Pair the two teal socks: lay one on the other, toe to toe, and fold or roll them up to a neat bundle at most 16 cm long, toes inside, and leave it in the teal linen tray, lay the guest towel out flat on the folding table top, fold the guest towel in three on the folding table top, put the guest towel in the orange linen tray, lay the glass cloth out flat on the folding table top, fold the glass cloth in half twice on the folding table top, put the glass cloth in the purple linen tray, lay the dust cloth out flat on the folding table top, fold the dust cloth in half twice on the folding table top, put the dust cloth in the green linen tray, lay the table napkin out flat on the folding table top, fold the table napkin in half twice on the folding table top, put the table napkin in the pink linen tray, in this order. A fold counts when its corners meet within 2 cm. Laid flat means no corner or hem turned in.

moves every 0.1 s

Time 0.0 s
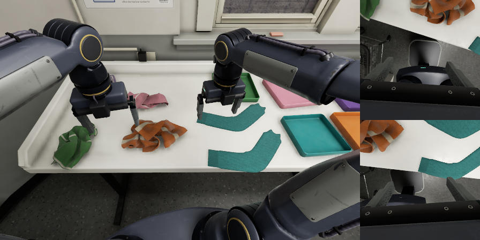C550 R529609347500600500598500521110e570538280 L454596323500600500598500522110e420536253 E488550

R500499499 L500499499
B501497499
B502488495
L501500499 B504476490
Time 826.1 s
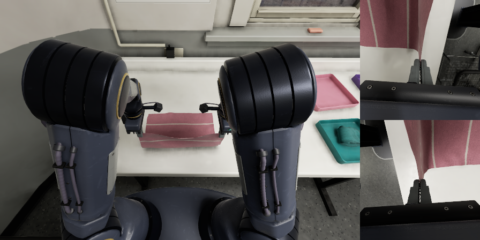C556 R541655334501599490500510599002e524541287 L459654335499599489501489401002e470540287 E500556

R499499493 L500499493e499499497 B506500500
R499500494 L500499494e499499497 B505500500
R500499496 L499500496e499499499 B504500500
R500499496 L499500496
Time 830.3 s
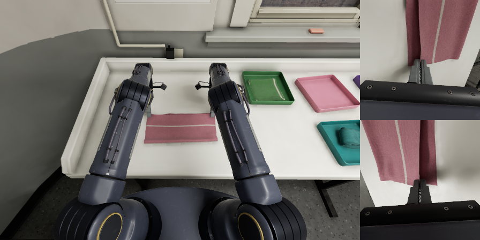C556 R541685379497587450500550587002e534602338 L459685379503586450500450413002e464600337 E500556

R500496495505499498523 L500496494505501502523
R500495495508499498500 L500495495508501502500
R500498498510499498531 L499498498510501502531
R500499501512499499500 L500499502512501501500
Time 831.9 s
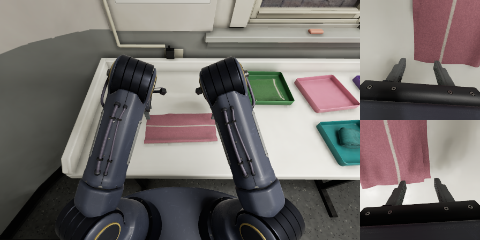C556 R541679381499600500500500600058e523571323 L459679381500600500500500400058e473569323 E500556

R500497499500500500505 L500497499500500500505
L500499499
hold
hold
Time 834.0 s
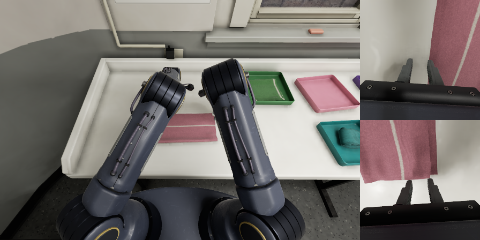C556 R544683378500600492500508600031e525574325 L491682392499600507500507400030e490581321 E500556

R503504497497500500500 L535505498503500499500e518510493
L522503498502500500500e507505499
R500501499 L508501499e495499503
R499500499500500499495 L501500499501500500496e490497505
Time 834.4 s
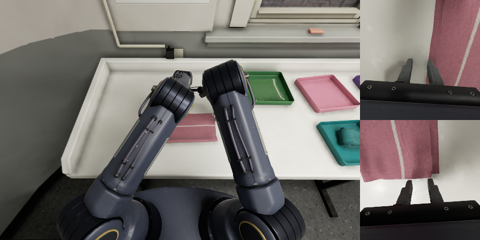C556 R545684377500599489500511599031e525576327 L501684391499599510500510401030e493582319 E500556

R500501499499500499500 L513501498
R501503499498500500500 L527504496502500499500
R502504499 L530506495503500500500
R502503499499500500500 L523505495503500500500
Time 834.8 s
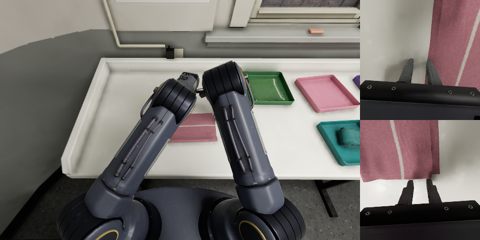C556 R546686377500599487500513599026e526577328 L509685391500599513500513401026e496584318 E500556

L511501497
R500500499500500500503 L504500498500500500503
R499499499 L500499499500500500500
hold
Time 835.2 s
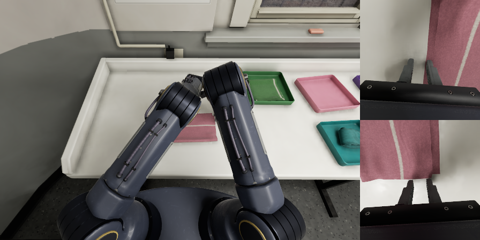C556 R546686377500599487500513599028e526578328 L513686390499599514500514401026e498585317 E500556

R499499499500500500496 L499499499
L499499499500500500495
L499499499
R500499499500500500505
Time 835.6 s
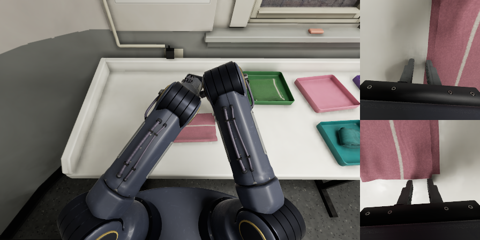C556 R546686378500599487500513599024e526578328 L513686390499599514500514401024e498585317 E500556

hold
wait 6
R499500498 L499500499
R499503498 L499503500
R499505498 L499505500
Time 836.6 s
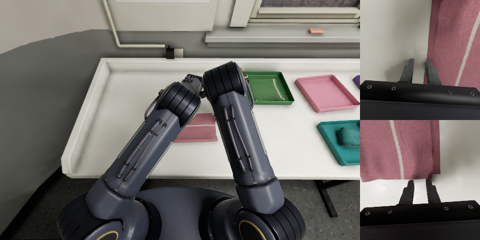C556 R546687377500599487500513599024e526578328 L512686390499599514500514401024e498585318 E500556

R500505499 L499505500
R500503499 L499503500
L500502500
hold
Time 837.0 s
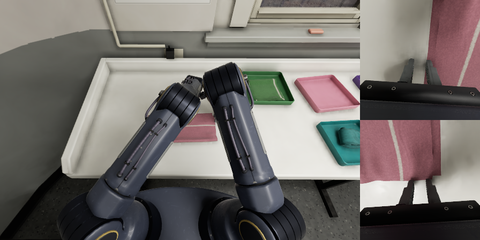C556 R546688377500599487500513599024e526579329 L513688391499599514500514401024e498586318 E500556

L499501499
hold
R499501500
R499500501
R500500503
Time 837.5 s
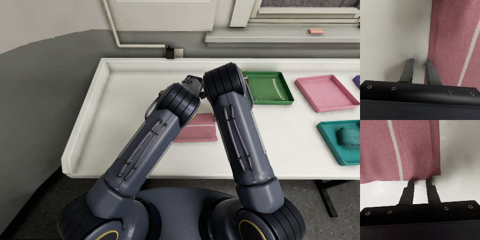C556 R546688378500599487500513599024e526579329 L513688391499599514500514401024e498586319 E500556

R500500503 L499500499
R500500504
R499500504
R499500503
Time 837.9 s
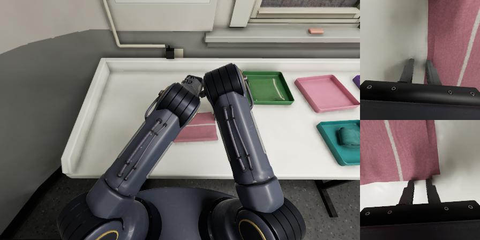C556 R546688380500599487500513599024e527580330 L513688391499599514500514401024e498586318 E500556

R500500503
R500501503
hold
R499500500 L499501499
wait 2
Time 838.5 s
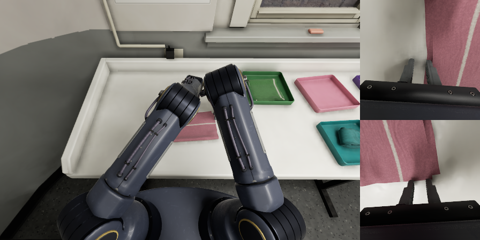C556 R546688381500599487500513599024e527581330 L513688391499599514500514401024e498586319 E500556

hold
R499500498
R499500497
R499500495
R499500494
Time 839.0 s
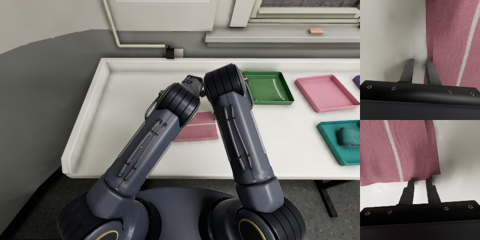C556 R546688380500599487500513599024e527580330 L513688391499599514500514401024e497586318 E500556

R500500493
R500500494
R499500494
R499500495 L499500499
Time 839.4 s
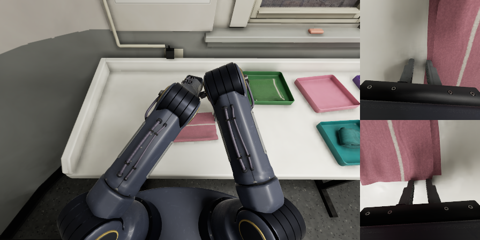C556 R546688379500599487500513599024e527579329 L513688391499599514500514401024e497586318 E500556

R499498496 L499498499
R500495498500500500505 L498494499500500500505
R500490500 L493488498
R500487502500499500504 L486484496500500500506
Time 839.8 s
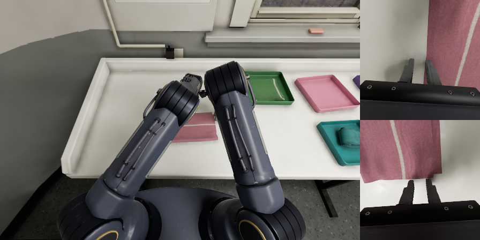C556 R546685378500599487500513599029e527578328 L511685390499599514500514401024e497584318 E500556

R499487503503494500500 L478485494499501499500
R499489503506490500500 L473487493497501499500
R498493502505492500500 L480491495
R499497500 L492496497498500500500
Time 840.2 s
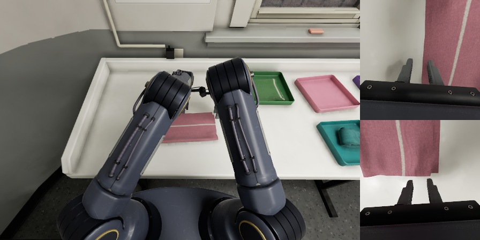C556 R546682380501600492491508599028e528573326 L503681388501599511499511401030e492577318 E500556

hold
hold
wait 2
R499500500500499503500
R498501501500498506505
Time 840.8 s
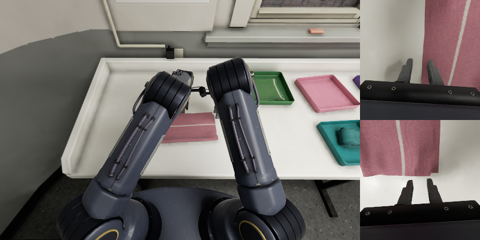C556 R546682380500600492490508599028e528573326 L502681388500600510499510401030e491577318 E500556

R497502502500498510500
R495503502500497513504
R495503503500497514500e524507509
R495503503499496514500
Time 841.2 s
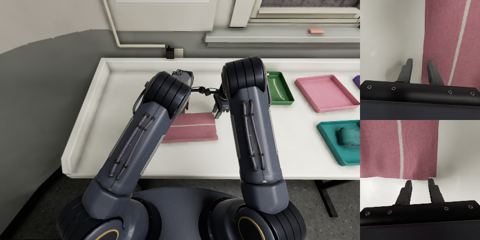C556 R544684381483598492485506599032e538574329 L502681388500599510499510401030e491577318 E500556

R494503502499496513500
R494503502499497514503
R494503502500497514500
R495503502500497513500
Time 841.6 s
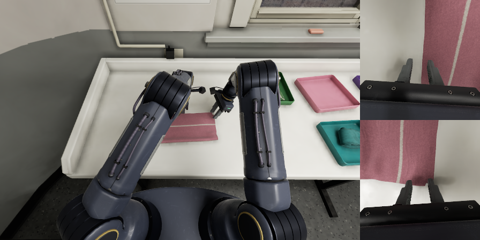C556 R542685382465593489479504598032e548578332 L502681388500599510499510401030e491578318 E500556

R495502502500497511500
R497501501499498508500
hold
hold
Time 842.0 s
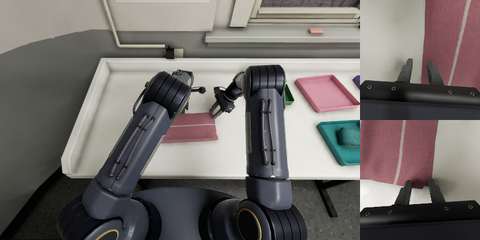C556 R541686383455588487475502597035e553582334 L502681388500599510499510401030e491578318 E500556

hold
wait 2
R499501499
R498504499
R498506499
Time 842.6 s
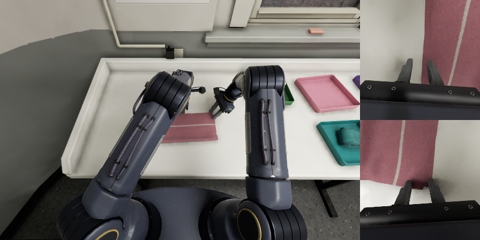C556 R541687383455588487475502597035e553583334 L502681388500599510499510401030e491578318 E500556

R499505499
R499504499
R499503499
R499502498
R500501498
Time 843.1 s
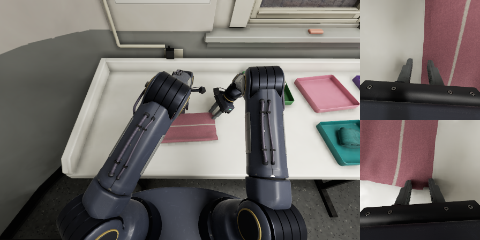C556 R541688383455588487475501597035e553583334 L502681388500599510499510401030e491578319 E500556

hold
hold
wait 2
R499500499500499500497
R499500500500497500500
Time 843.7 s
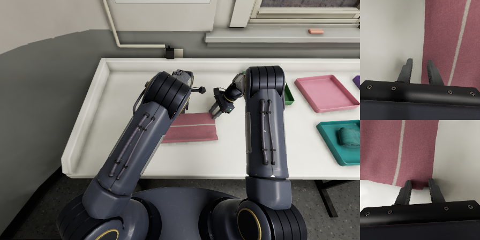C556 R541688383455588487474501597035e553583334 L502681388500599510499510401030e491578318 E500556

R499500500500497500494
R500501500500497499500
R500501500499496499497
R500500500499495500500
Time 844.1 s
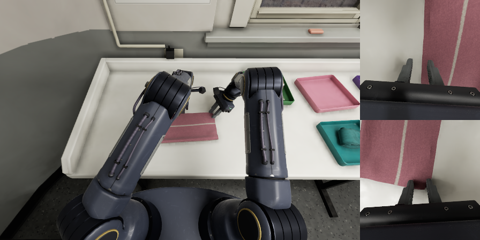C556 R541688384456588485470502595026e553585335 L502681388500599510499510401030e491578318 E500556

R499501500500495500497
R499501500500495500500
R499501500500496500500
hold
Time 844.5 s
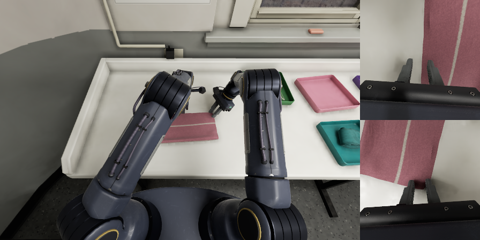C556 R541688385456588481463502593023e553587335 L502681388500599510499510401030e491578318 E500556

R500500499
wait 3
R499498499
R499494499500500499507
R499491498501503495500
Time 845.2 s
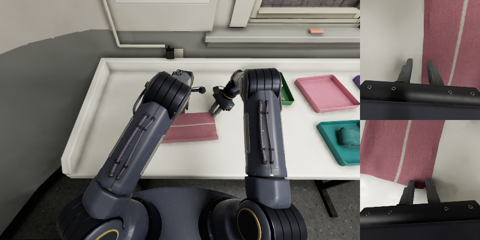C556 R541686384457588481464502593023e553586335 L502681388500600510499510400030e491578318 E500556

R499489497503507492514
R497489494504509489500
R497491493504509489508
R495492491503509488500
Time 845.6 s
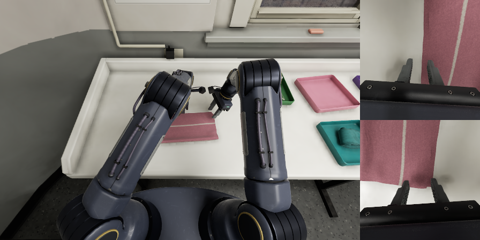C556 R540683383467594490474502597045e547576331 L502681388500600510499510401030e491578318 E500556

R495493489503509489503
R495495490503508491500
R497497492502506494500
R498498495501503496500
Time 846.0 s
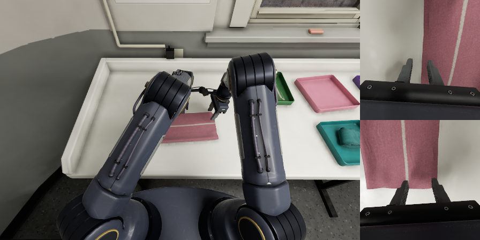C556 R539681379479598497486500599048e539569326 L502681388500600510499510400030e491578318 E500556

hold
hold
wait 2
R499500499
R498500499
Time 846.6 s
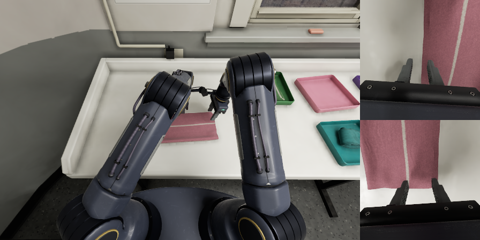C556 R538681379480598497486501599048e538569326 L502681388500599510499510401030e491578318 E500556

hold
hold
hold
R498499498500500499504 L494499495500499500506
R496499496500501498511 L487499490499499500516
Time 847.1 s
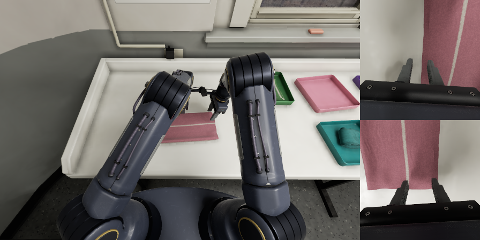C556 R538681379481598497486501599048e537569325 L502681388500600510500510400030e491577318 E500556

R493499493501502497500 L479498484499499500500
R492499492501502496508 L475499480498499500520
R491499491501502495500 L473498479497498500500e491486496
R491500491500502495507 L471499479497498500511
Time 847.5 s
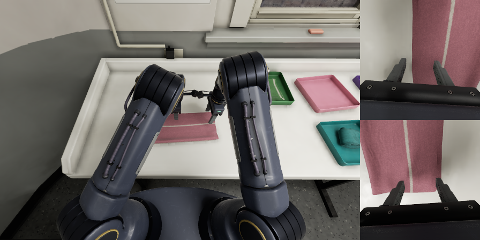C556 R536681377485599498489500599065e532567323 L494681382500600508501508400057e487571317 E500556

R491500491500502495500e479500493 L471499479498498500500
R491500490501502495509 L471499479498498500511
R490500489501502495500 L470500478497498500500
R490501488501502495509 L469502478497499500511
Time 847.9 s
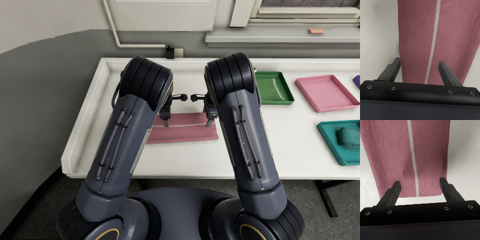C556 R531681372493600499492500600081e524566320 L480680372500600504505504400079e481565315 E500556

R491504490500501494500 L472507481497499500500
R493507491500501495500 L477511484497499500500
R496511495500501497500 L487514491
R499513498 L496513496
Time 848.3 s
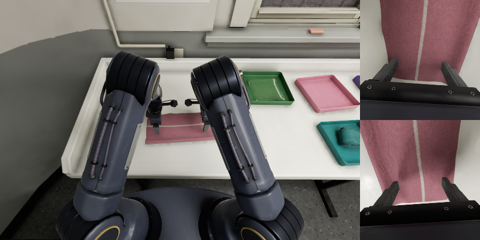C556 R529684369499600500494500600090e518567318 L471685366501600500506500400090e476564318 E500556

R500510499 L500509499
R500503499
hold
hold
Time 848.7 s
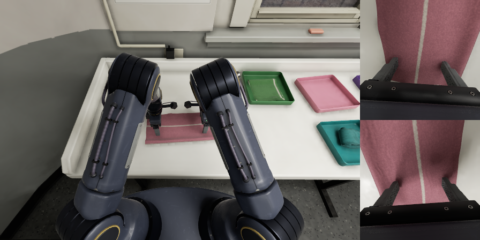C556 R529687369500600500494500600090e518569319 L471687366500600500506500400090e475565319 E500556

hold
hold
R501499499
L501499499
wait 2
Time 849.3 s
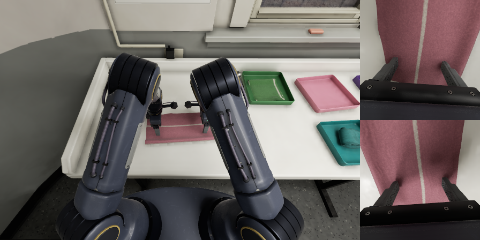C556 R529687369500600500494500600090e518569319 L471687366500600500506500400090e475565319 E500556

hold
R500501499 L500501499
R500504499501500499500 L500503499500499501500
R500505500 L500505499
R500505499 L500505499
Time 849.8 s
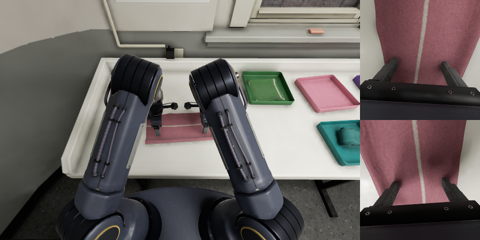C556 R529689369500600500494500600091e517570320 L471689366499600500507500400090e476566319 E500556

R500503499 L500503499
R500503499 L500503499
hold
R500502499 L500502499
R500502500500499500500 L500502498500499500500
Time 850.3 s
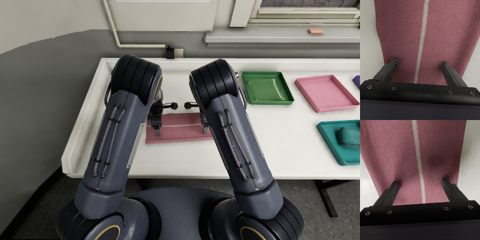C556 R529689370500600500494500600090e517570320 L471689366500600500507500400090e476567320 E500556

R500502502500496500500 L500502495500496500500
R500501504500494500500 L500501491500494500500
R499501505500493500500 L501501489500492500500
R499501506500492500500 L501501488500491500500
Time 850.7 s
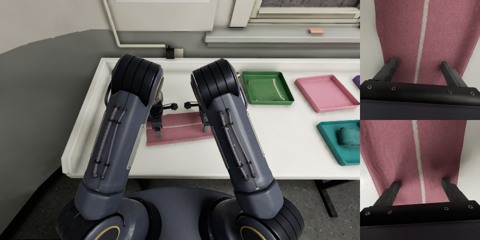C556 R528688371500600500486500599090e518570321 L472689363500600500516500401090e477566318 E500556

R498501506500491500500 L501501487500491500500
R498501507500490500500 L501501487500491500500
R498501507500489500500 L502501486500490500500
R497502507500489500500 L502502486500489500500
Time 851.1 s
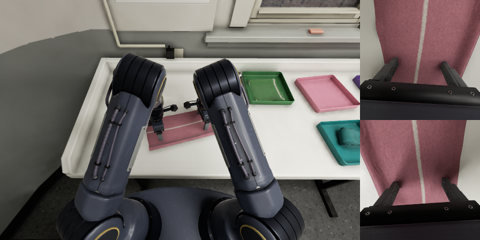C556 R528689375500600500472500596090e520571322 L472689359500600500529500404090e479564316 E500556

R497502507500488500500 L503502485499488500500
R495501507500488500500 L504501484499488500500
R495502508500487500500 L505501483500487500497
R494502507500487500500 L505502483500487500509
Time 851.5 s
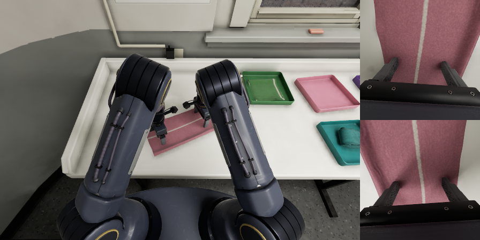C556 R526689378500600500456500590090e521573324 L474689353500600500545500411090e481563314 E500556

R494502507500487500500 L506502483500487500490
R493502506500487500500 L506501483500487500500
R492502506500486500500 L507501483500486500500
R491502505500486500500 L508501483500486500500
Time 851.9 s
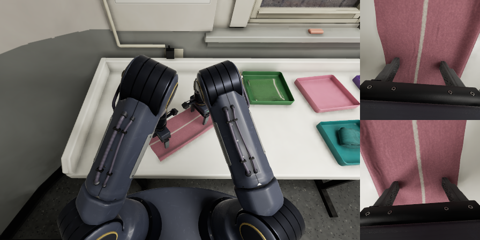C556 R523689381500600500440500580090e522574325 L477689347500600500561500421080e485561310 E500556

R491502505500485500500 L509501483500485500506
R491501505500486500500 L509502484500486500500
R490502504500486500500 L509501484499486500500
R489502503500486500500 L510501483499486500500
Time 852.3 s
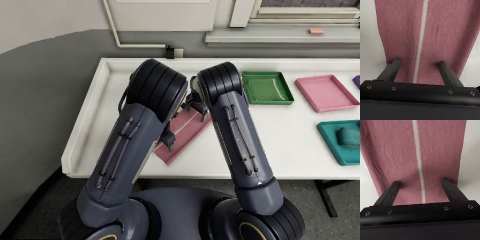C556 R519689384500600500425500567090e522576326 L481689341500600500575500434083e489560306 E500556

R488502502500485500500 L511501484500486500500
R488502501500485500500 L511502484500485500500
R488502500500486500500 L511502485500486500500
R488502500500486500500 L511501485500486500500
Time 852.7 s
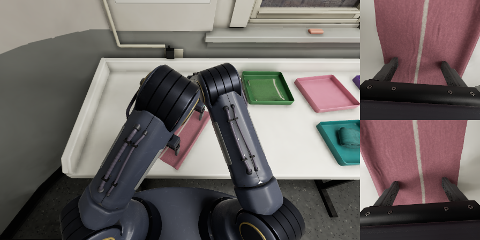C556 R514689385500600501413500550090e522577327 L485689335500600500587500451090e494560302 E500556

R487502499500486500500 L512502485500486500500
R487502498500487500500 L512502487500487500500
R487502497500487500500 L512501487500487500500
R487502496500487500500 L511501488500487500500
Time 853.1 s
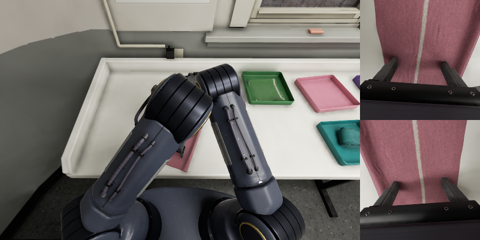C556 R510689385500600501406500535090e522578327 L489689330500600500594500466090e499560296 E500556

R488502496500487500500 L511502489500488500500
R488502495499488500500 L511502489499488500500
R488502495499489500500 L511501489499489500500
R489502494500489500500 L510501490500489500500
